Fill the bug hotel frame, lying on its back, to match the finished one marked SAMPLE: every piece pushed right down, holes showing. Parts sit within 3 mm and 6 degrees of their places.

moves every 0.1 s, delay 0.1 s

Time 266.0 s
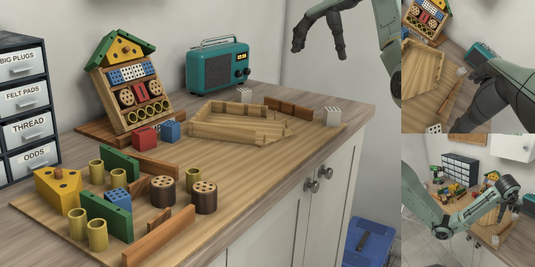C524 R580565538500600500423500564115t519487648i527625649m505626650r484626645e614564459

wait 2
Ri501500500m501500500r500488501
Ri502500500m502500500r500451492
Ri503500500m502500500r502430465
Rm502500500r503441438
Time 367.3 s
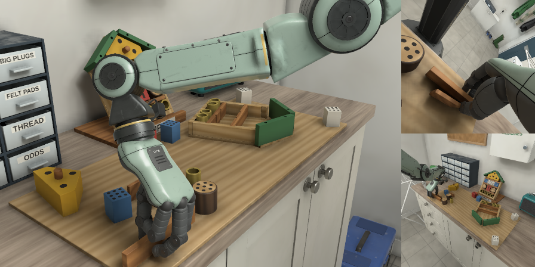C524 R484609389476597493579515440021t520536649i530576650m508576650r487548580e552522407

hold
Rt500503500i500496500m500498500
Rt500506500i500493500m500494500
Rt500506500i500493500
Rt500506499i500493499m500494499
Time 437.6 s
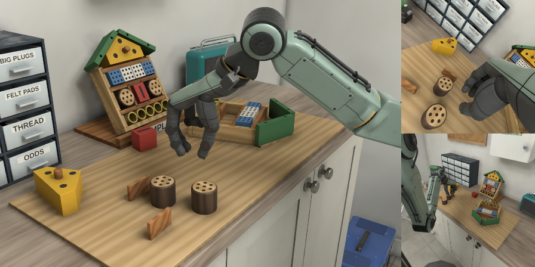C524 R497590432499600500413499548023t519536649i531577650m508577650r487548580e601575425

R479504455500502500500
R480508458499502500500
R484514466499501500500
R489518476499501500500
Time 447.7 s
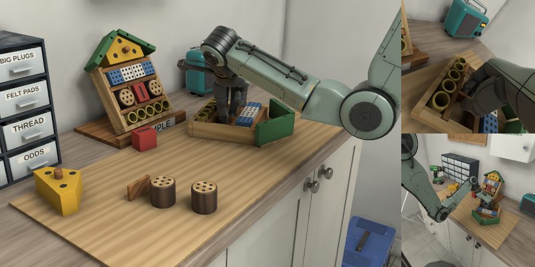C524 R517606516500600505532495595006t519543649i531567650m508569650r487552568e583571440

Rt500499500i500501500m500501500
Rt500497500i500504500m500504500
Rt500495500i500504500m500504500
Rt500497500i500504500r500499502
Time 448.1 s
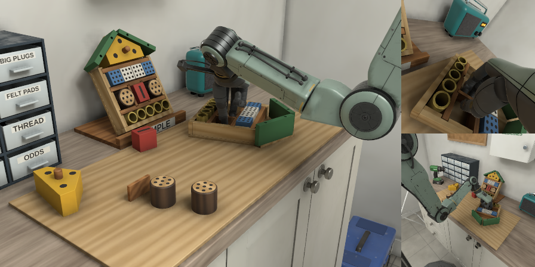C524 R517606516500600505532495595010t519541649i531570650m508571650r487552568e583571440

Rt501498500r500498506
Rr500499506
Rr500499507
R500498500t500499500i500501500m500501500r500499506
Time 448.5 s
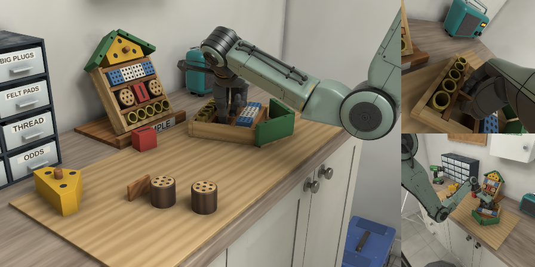C524 R517606516500600505532495595015t519539648i531573650m508573650r487550573e583571440

R500489499r500498505
R498478496500499500500
R493470488500496500500
R487467478499492500500
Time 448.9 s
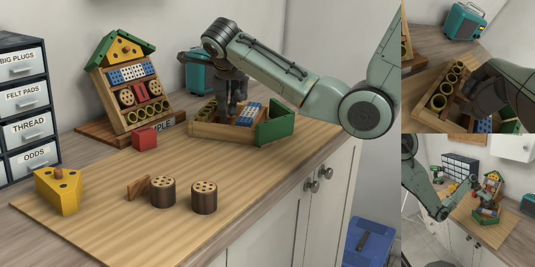C524 R516598513500600505529495596017t519538648i531574650m508574650r487548579e582571440

R480473467498488500500
R475482460497484500500
R474490457496481500500
R473494456496479500500
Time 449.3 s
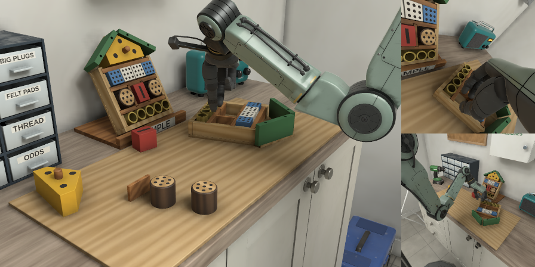C524 R506589496499600502506498600017t519538648i531574650m508574650r487548579e581571436

R473498456496478500500
R473500455496477499500
R472501455495476499500
R472501456495476499500
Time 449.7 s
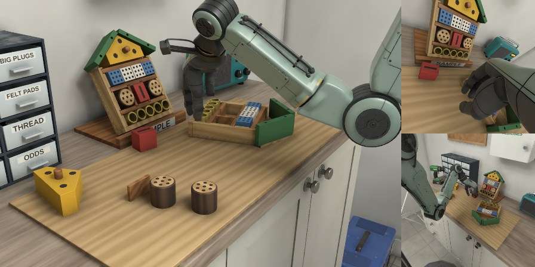C524 R495588476501600497472504596017t519538648i531574650m508574650r487548579e580571432

R472500456496476499500
R472500455496476499500
R472501454496477498500
R472502455496479498500
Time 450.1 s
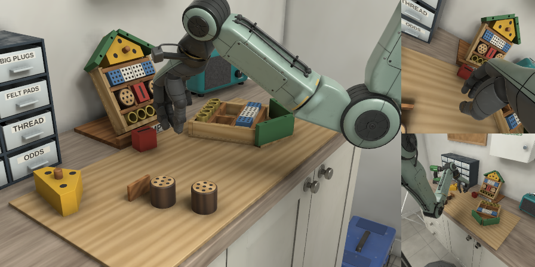C524 R485588458506600493444509582017t519538648i531574650m508574650r487548579e578571430

R472504456496480499500
R473508458497482499500
R478514465498486499500
R484518474498491499500
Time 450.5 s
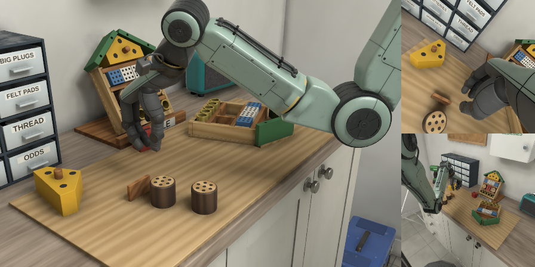C524 R474591439511599492423513563017t519538648i531574650m508574650r487548579e571569427

R491519485498495500500
R496517493
R499510498
hold
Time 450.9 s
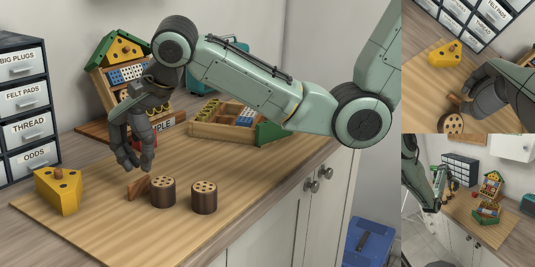C524 R471598433513599492419515557017t519538648i531574650m508574650r487548579e571568425

hold
R498509497
R496518495
R496520496
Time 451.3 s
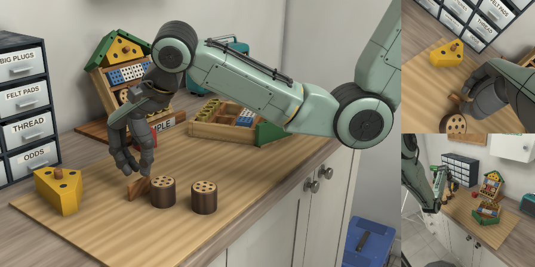C524 R470602432512599491419515557017t519538648i531574650m508574650r487548579e571569425

R497516497
R499509499
R501503500
hold
